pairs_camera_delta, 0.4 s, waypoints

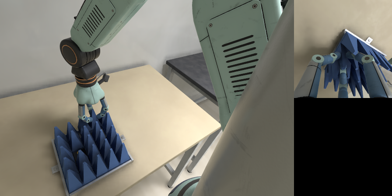R -197 64 569, -9 76 65, 57 57 -59, 17, tips 0 -15 145, 15 9 146, -15 9 146. Base. Camera 538, 13 -74 -65

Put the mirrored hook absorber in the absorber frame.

position x=-2 y=+10 z=+2 rotation rx=+0.0 ry=+0.0 rz=+0.0 grip=-15 thumb thumb_x=+0 thumb_y=+9 thumb_z=-4 index index_x=-17 index_y=-6 index_z=-9 middle middle_x=+16 middle_y=-6 middle_z=-8 | base forward=+0 left=+0 turn_left=+0.0
